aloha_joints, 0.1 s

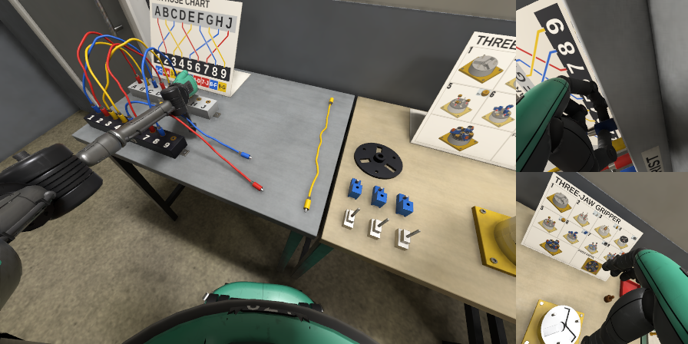R joints 70 124 -26 114 -78 88 -148, 297 -500 423, 1 0 -100, 86 -51 1, 96, tips 15 -12 123, 21 106 124, 4 106 125, -13 107 122, -28 104 102. L joints 62 31 -60 53 -15 -30 5, 774 361 58, 57 75 -35, -80 60 0, 3, tips 19 -34 106, 25 -58 110, 6 -46 62, -10 -43 56, -22 -42 51. Torso joints 252. Base. Head 5 48. Camera 127 7 474, 57 6 -82, 8 -100 -1
[1.075, 0.537, -1.042, 0.919, -0.258, -0.528, 0.083, 0.03, 0.019, -0.034, 0.106, 0.025, -0.058, 0.110, 0.006, -0.046, 0.062, -0.010, -0.043, 0.056, -0.022, -0.042, 0.051, 1.228, 2.165, -0.456, 1.985, -1.356, 1.537, -2.578, 1.00, 0.015, -0.012, 0.123, 0.021, 0.106, 0.124, 0.004, 0.106, 0.125, -0.013, 0.107, 0.122, -0.028, 0.104, 0.102, 0.252, 0.000, 0.000, 0.000, 0.083, 0.842]

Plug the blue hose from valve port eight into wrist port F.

[1.073, 0.535, -1.043, 0.912, -0.255, -0.526, 0.082, 0.04, 0.017, -0.032, 0.106, 0.019, -0.059, 0.109, 0.007, -0.046, 0.062, -0.010, -0.043, 0.056, -0.022, -0.041, 0.051, 1.227, 2.165, -0.456, 1.986, -1.357, 1.537, -2.577, 1.00, 0.015, -0.012, 0.123, 0.021, 0.106, 0.124, 0.004, 0.106, 0.125, -0.013, 0.107, 0.122, -0.028, 0.104, 0.102, 0.252, 0.000, 0.000, 0.000, 0.083, 0.840]
